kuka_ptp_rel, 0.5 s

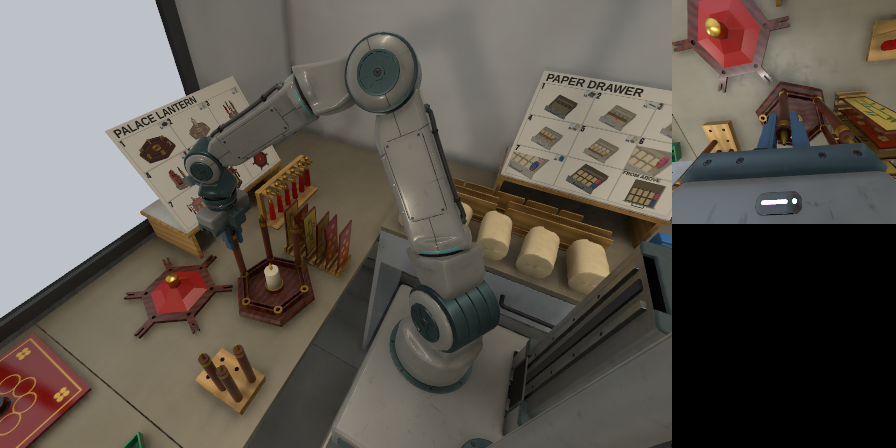R joints 33 33 47 104 -28 56 26, 552 14 977, 0 0 -100, 0 -100 0, 17. Torso joints 513. Base. Camera 101 339 1525, 34 -63 -70, -87 -49 1

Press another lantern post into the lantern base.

PTP_REL {A1 -1.27, A2 1.62, A3 -1.48, A4 0.51, A5 -1.31, A6 -1.94, A7 0.99}
GRIP(0.0)
